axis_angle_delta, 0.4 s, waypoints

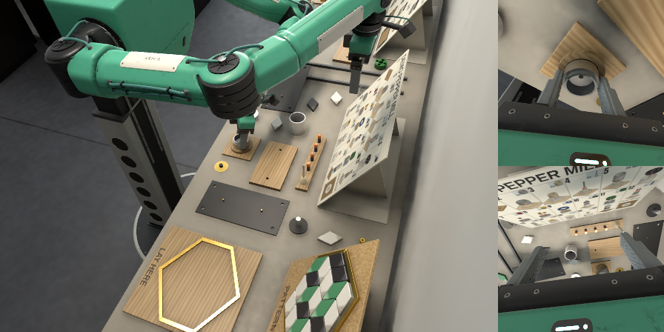R 657 44 330, 0 0 -100, 0 -100 0, 110. L 323 -3 41, -18 -11 -98, 50 -86 0, 50. Base. Camera 764 -790 975, -31 57 -77, 92 37 -10

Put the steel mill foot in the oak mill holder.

right position: 0.0 0.0 0.0
left position: 0.0 0.0 -0.3; rotation: -0.71 0.68 0.15 0.1; gripper: 4.1
base: 0.0 0.0 0.0
